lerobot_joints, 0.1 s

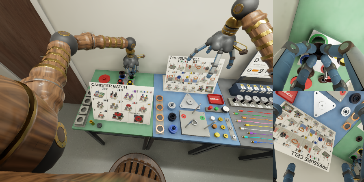R joints 35 74 -63 90 72 -116 -43, 749 -215 1236, 0 0 -100, 0 100 0, 195, tips 0 -110 179, 109 0 179, 0 109 179, -109 0 179. L joints 37 84 -113 72 91 -66 117, 794 292 947, 0 0 -100, -14 -99 0, 18, tips 0 18 178, 19 -1 178, -1 -19 178, -20 1 178. Torso joints 482. Base. Camera 106 22 1715, 54 18 -82, 31 -95 0
{"right_j1.pos": 35.5, "right_j2.pos": 74.1, "right_j3.pos": -63.3, "right_j4.pos": 90.1, "right_j5.pos": 72.2, "right_j6.pos": -115.6, "right_j7.pos": -43.2, "right_grip.pos": 100, "right_thumb_x.pos": 0.0, "right_thumb_y.pos": -109.6, "right_thumb_z.pos": 178.9, "right_index_x.pos": 109.4, "right_index_y.pos": -0.1, "right_index_z.pos": 179.0, "right_middle_x.pos": 0.0, "right_middle_y.pos": 109.4, "right_middle_z.pos": 179.0, "right_ring_x.pos": -109.4, "right_ring_y.pos": 0.0, "right_ring_z.pos": 179.0, "left_j1.pos": 37.2, "left_j2.pos": 84.0, "left_j3.pos": -112.9, "left_j4.pos": 71.7, "left_j5.pos": 91.3, "left_j6.pos": -66.3, "left_j7.pos": 117.4, "left_grip.pos": 9, "left_thumb_x.pos": 0.0, "left_thumb_y.pos": 18.5, "left_thumb_z.pos": 178.0, "left_index_x.pos": 19.4, "left_index_y.pos": -0.7, "left_index_z.pos": 178.1, "left_middle_x.pos": -1.2, "left_middle_y.pos": -19.3, "left_middle_z.pos": 178.1, "left_ring_x.pos": -19.8, "left_ring_y.pos": 0.8, "left_ring_z.pos": 178.1, "t1.pos": 481.7, "forward.pos": 0.0, "left.pos": 0.0, "turn_left.pos": 0.0}

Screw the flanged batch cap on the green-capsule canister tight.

{"right_j1.pos": 35.3, "right_j2.pos": 74.2, "right_j3.pos": -63.3, "right_j4.pos": 89.9, "right_j5.pos": 72.2, "right_j6.pos": -115.5, "right_j7.pos": -43.4, "right_grip.pos": 100, "right_thumb_x.pos": 0.0, "right_thumb_y.pos": -109.6, "right_thumb_z.pos": 178.9, "right_index_x.pos": 109.3, "right_index_y.pos": -0.1, "right_index_z.pos": 179.0, "right_middle_x.pos": 0.0, "right_middle_y.pos": 109.3, "right_middle_z.pos": 179.0, "right_ring_x.pos": -109.3, "right_ring_y.pos": -0.1, "right_ring_z.pos": 179.0, "left_j1.pos": 37.0, "left_j2.pos": 83.7, "left_j3.pos": -113.4, "left_j4.pos": 71.4, "left_j5.pos": 91.3, "left_j6.pos": -65.8, "left_j7.pos": 93.6, "left_grip.pos": 11, "left_thumb_x.pos": 0.0, "left_thumb_y.pos": 20.1, "left_thumb_z.pos": 179.0, "left_index_x.pos": 20.6, "left_index_y.pos": -0.3, "left_index_z.pos": 179.3, "left_middle_x.pos": 0.2, "left_middle_y.pos": -21.3, "left_middle_z.pos": 178.9, "left_ring_x.pos": -20.4, "left_ring_y.pos": -0.7, "left_ring_z.pos": 178.9, "t1.pos": 481.6, "forward.pos": 0.0, "left.pos": 0.0, "turn_left.pos": 0.0}
